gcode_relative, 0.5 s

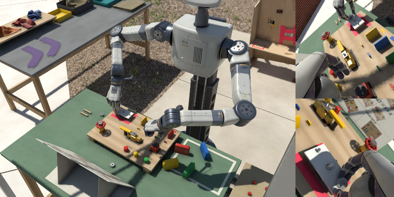R 433 -314 924, -1 -1 -100, 92 39 -1, 25, tips 15 27 124, 24 67 125, 7 67 125, -10 41 63, -21 39 57. L 550 30 992, 0 -1 -100, 0 100 -1, 41, tips 15 -19 124, 24 -75 126, 7 -74 125, -10 -40 66, -22 -39 60. Base. Camera 1294 532 2013, -61 -44 -65, -57 82 -3

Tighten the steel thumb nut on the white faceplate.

T1 G91 G1 X1.0 Y-2.2 Z0.0 A0.1 B-0.1 C38.8 S24.9
T1 M100 (ring) 0.1 -0.1 1.4
T1 M100 (little) 0.1 -0.3 1.1
T2 G91 G1 X0.0 Y0.0 Z0.0 A0.0 B0.0 C0.0 S40.8
